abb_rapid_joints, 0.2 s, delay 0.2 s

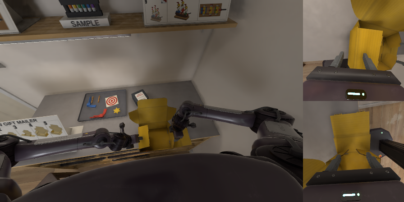R joints 42 53 -79 112 -72 -36 53, 321 -198 890, 0 -1 -100, -100 5 0, 80. L joints 52 49 -105 117 -25 -38 -52, 321 59 890, 24 -35 -90, -4 -93 36, 60. Torso joints 886. Base. Head -9 54. Camera 126 -11 1587, 57 -9 -81, -15 -99 0
T_ROB_R: MoveAbsJ [42.1,53.4,-78.8,111.9,-71.7,-35.9,52.6], vmax, fine, tool0;
T_ROB_R: g_MoveTo 80.4;
T_ROB_L: MoveAbsJ [52.1,49.5,-105.4,117.5,-24.8,-38.0,-51.9], vmax, fine, tool0;
T_ROB_L: g_MoveTo 60.2;
Set_torso [886.1];
Set_base [0.0,0.0,0.0];
Set_head [-8.6,54.4];

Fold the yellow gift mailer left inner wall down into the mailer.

T_ROB_R: MoveAbsJ [41.6,53.0,-79.2,111.1,-70.8,-36.1,51.6], vmax, fine, tool0;
T_ROB_R: g_MoveTo 53.9;
T_ROB_L: MoveAbsJ [52.0,49.1,-105.5,117.2,-25.2,-38.6,-51.8], vmax, fine, tool0;
T_ROB_L: g_MoveTo 59.8;
